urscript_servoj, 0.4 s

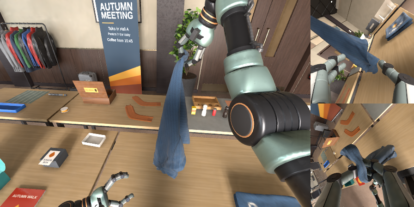R joints 97 -12 43 18 -111 147, 692 -40 1552, 38 35 -86, -47 -73 -50, 0, tips 0 -6 143, 12 8 144, -12 9 145. L joints -10 19 87 118 -59 -74, 479 164 1061, 55 -84 0, -44 -29 -85, 77, tips 0 47 146, 12 -47 147, -12 -47 147. Torso joints 916. Base. Head 6 32. Camera 144 10 1700, 85 8 -53, 10 -100 0
servoj([1.6950, -0.2037, 0.7476, 0.3113, -1.9449, 2.5694]) # right
rq_move(255) # right
set_thumb([0.000, -0.006, 0.143]) # right
set_index([0.012, 0.008, 0.144]) # right
set_middle([-0.012, 0.009, 0.145]) # right
servoj([-0.1717, 0.3369, 1.5099, 2.0521, -1.0290, -1.2864]) # left
rq_move(99) # left
set_thumb([0.000, 0.047, 0.146]) # left
set_index([0.012, -0.047, 0.147]) # left
set_middle([-0.012, -0.047, 0.147]) # left
set_torso([0.916])
set_base([0.000, 0.000, 0.0000])
set_head([0.0989, 0.5508])

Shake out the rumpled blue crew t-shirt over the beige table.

servoj([1.6845, -0.2296, 0.7902, 0.2658, -1.9433, 2.6826]) # right
set_thumb([0.000, 0.012, 0.132]) # right
set_index([0.012, -0.008, 0.137]) # right
set_middle([-0.012, -0.007, 0.137]) # right
servoj([-0.1585, 0.2797, 1.4576, 2.0465, -1.0503, -1.0692]) # left
rq_move(107) # left
set_thumb([0.000, 0.045, 0.146]) # left
set_index([0.012, -0.045, 0.147]) # left
set_middle([-0.012, -0.045, 0.147]) # left
set_base([0.000, 0.000, -0.0002])
